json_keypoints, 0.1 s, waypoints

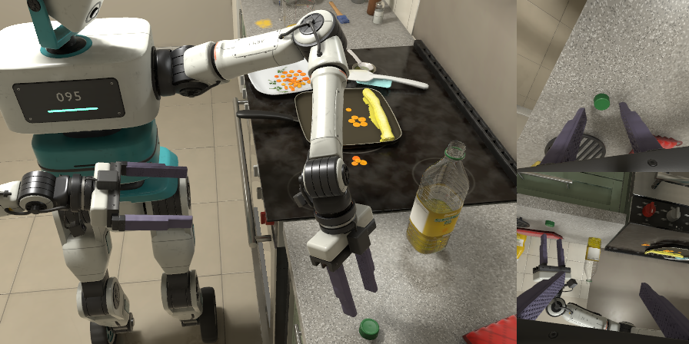R 330 217 184, -7 97 -22, -100 -8 0, 128. L 524 529 79, 28 27 -92, -67 75 1, 57. Camera 1008 300 839, -74 7 -67, 10 99 -1
{"right": {"points": [339.3, 100.5, 210.6, 404.1, 222.9, 184.4, 256.6, 211.6, 184.4]}, "left": {"points": [490.4, 497.4, 190.2, 498.3, 558.1, 80.0, 549.6, 500.5, 79.0]}}

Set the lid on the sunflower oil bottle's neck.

{"right": {"points": [339.3, 100.2, 212.0, 404.1, 222.4, 184.7, 256.6, 211.1, 184.8]}, "left": {"points": [493.8, 499.1, 189.0, 502.8, 560.0, 79.0, 554.1, 502.3, 78.3]}}
